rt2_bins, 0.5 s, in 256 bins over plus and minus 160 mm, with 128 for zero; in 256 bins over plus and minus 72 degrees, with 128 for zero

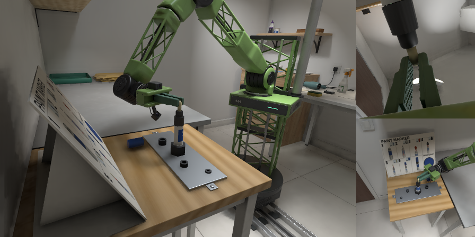R 923 72 975, 1 100 1, -100 1 0, 11. Base. Camera 1392 436 1139, -73 -59 -34, -63 77 3

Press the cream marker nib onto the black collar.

0 128 128 121 128 128 128 182 128 128 128
